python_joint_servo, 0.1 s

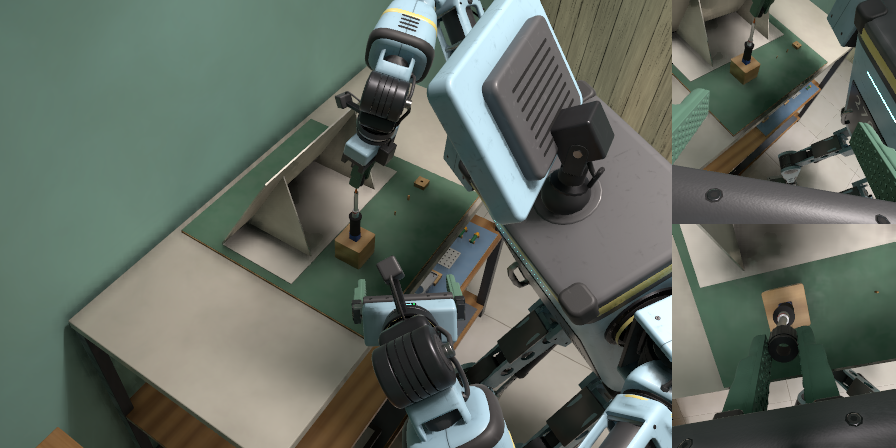R joints 30 131 21 140 -59 74 -70, 324 -314 236, 13 -16 -98, -82 -57 -1, 22. L joints 108 29 -38 99 -51 88 -25, 410 58 384, -36 -80 -48, -93 36 10, 110. Torso joints 380. Base. Camera 691 540 1103, -24 -64 -73, -94 35 0
right.servo_j([0.529, 2.286, 0.367, 2.450, -1.034, 1.298, -1.229])
right.gripper.move(0.022)
left.servo_j([1.891, 0.515, -0.666, 1.734, -0.886, 1.541, -0.440])
left.gripper.move(0.110)
torso.move(0.380)
base.move(0.000, 0.000, 0.000)

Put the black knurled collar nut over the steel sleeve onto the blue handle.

right.servo_j([0.527, 2.284, 0.364, 2.454, -1.039, 1.294, -1.226])
right.gripper.move(0.000)
